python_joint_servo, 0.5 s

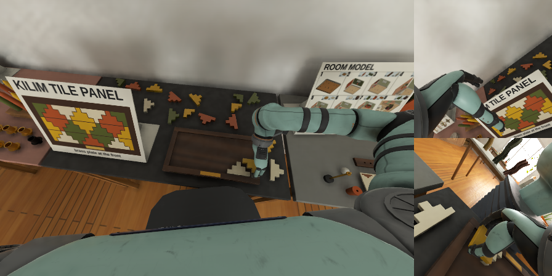R joints 53 65 -70 125 133 -101 -69, 251 -205 58, 1 -1 -100, -98 22 -1, 47, tips 13 10 105, 18 69 105, 3 70 106. L joints 7 114 35 108 135 -97 62, 401 367 459, 0 0 -100, -100 0 0, 81, tips 13 10 103, 18 -89 104, 3 -90 105. Torso joints 262. Base. Head -5 56. Camera 115 -5 570, 47 -5 -88, -8 -100 1
right.servo_j([0.933, 1.127, -1.224, 2.175, 2.322, -1.764, -1.209])
right.gripper.move(0.047)
right.move_thumb(0.013, 0.010, 0.105)
right.move_index(0.018, 0.069, 0.105)
right.move_middle(0.003, 0.070, 0.106)
left.servo_j([0.114, 1.985, 0.610, 1.893, 2.355, -1.690, 1.086])
left.gripper.move(0.081)
left.move_thumb(0.013, 0.010, 0.103)
left.move_index(0.018, -0.089, 0.104)
left.move_middle(0.003, -0.090, 0.105)
torso.move(0.262)
base.move(0.000, 0.000, 0.000)
head.move(-0.083, 0.975)

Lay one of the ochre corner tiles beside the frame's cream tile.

right.servo_j([0.924, 1.127, -1.227, 2.196, 2.312, -1.752, -1.199])
right.gripper.move(0.032)
right.move_thumb(0.016, 0.043, 0.096)
right.move_index(0.017, 0.047, 0.101)
right.move_middle(0.004, 0.057, 0.103)
